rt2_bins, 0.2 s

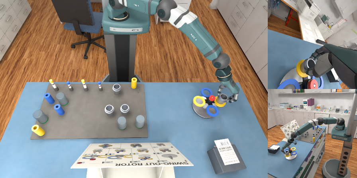R 587 593 130, 4 1 -100, 66 75 3, 34, tips 15 23 124, 21 71 125, 4 72 125. Base. Camera 1039 51 862, -56 5 -83, 2 100 4

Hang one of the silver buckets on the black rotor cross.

0 128 128 114 128 128 128 204 128 128 128 128 128 128 128 128 128 128 128 128
